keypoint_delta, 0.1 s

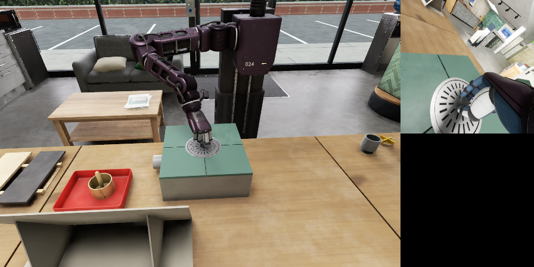R 7 454 596, 0 100 -1, 50 -1 -87, 15, tips 12 24 104, 20 51 106, 5 51 106, -8 36 47, -18 35 43. Base. Camera 567, -1 57 82, 100 1 0

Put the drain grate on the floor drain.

R500482500498501504502501496t500500500i500501500m500501500r500499501l500500500 B500500500
